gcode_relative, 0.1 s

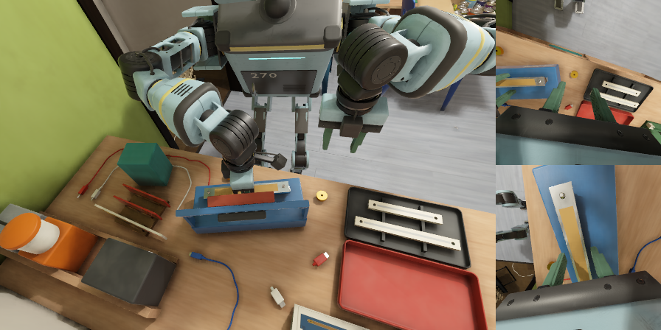R 566 -47 95, 0 0 -100, 98 18 0, 46. L 499 165 203, 0 0 -100, 9 100 0, 48. Camera 841 56 624, -54 -17 -82, -14 98 -11

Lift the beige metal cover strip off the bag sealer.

T1 G91 G1 X0.3 Y-0.2 Z-3.7 A0.0 B0.0 C0.0 S42.9
